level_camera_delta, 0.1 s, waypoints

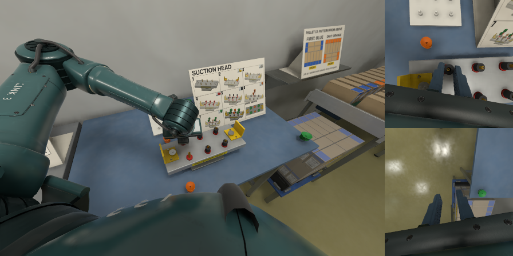R 480 176 165, 0 100 0, -58 0 82, 29. L -38 364 314, -7 87 49, 99 0 13, 19. Base. Head 15 46. Camera 1338, 0 72 69, 100 0 0

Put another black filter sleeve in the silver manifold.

R500500500 L500501500500500500481 B500501500 E503499
